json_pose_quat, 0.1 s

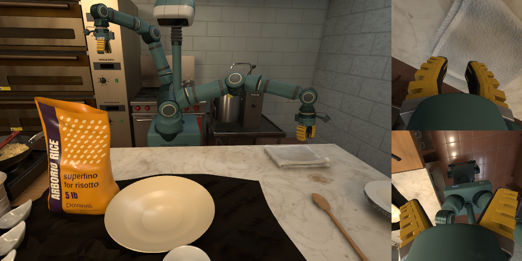R 390 48 448, 0 0 -100, 0 -100 0, 87. L -601 394 97, -10 6 -99, 92 39 -7, 32. Camera 5 1302 490, -8 -93 -36, -100 8 2
{"right": {"position": [0.390, 0.048, 0.448], "rotation": [0.000, 1.000, 0.000, 0.000], "gripper": 0.087}, "left": {"position": [-0.601, 0.394, 0.097], "rotation": [0.058, -0.554, -0.831, 0.004], "gripper": 0.032}}

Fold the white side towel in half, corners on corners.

{"left": {"position": [-0.606, 0.395, 0.094], "rotation": [0.077, -0.490, -0.868, 0.004], "gripper": 0.031}}
